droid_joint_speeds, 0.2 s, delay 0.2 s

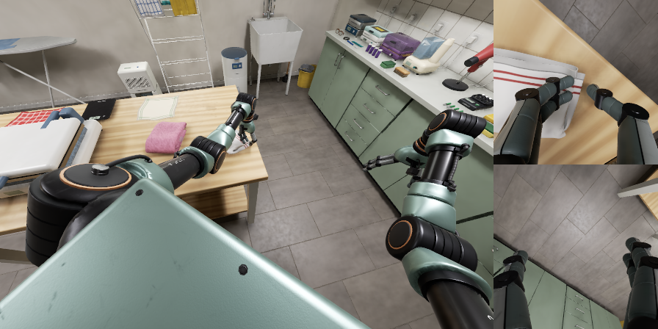R joints 54 0 57 0 -111 -90, 657 -237 162, 0 0 -100, 0 100 0, 126, tips 0 -75 146, 12 74 147, -12 74 147. L joints 46 13 46 10 -93 71, 631 356 31, 0 -2 -100, -18 -98 2, 17, tips 0 23 146, 12 -10 147, -12 -11 147. Torso joints 810. Camera 117 39 681, 49 30 -82, 53 -85 0

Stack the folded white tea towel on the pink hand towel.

[0.00, 0.00, 0.00, 0.00, 0.00, 0.00, 0.00, 0.000, 0.000, 0.000, 0.000, 0.000, 0.000, 0.000, 0.000, 0.000, -0.01, 0.07, 0.20, 0.07, -0.17, -1.13, 0.62, 0.000, 0.074, 0.000, 0.000, -0.076, 0.000, 0.000, -0.066, 0.000, 0.000]
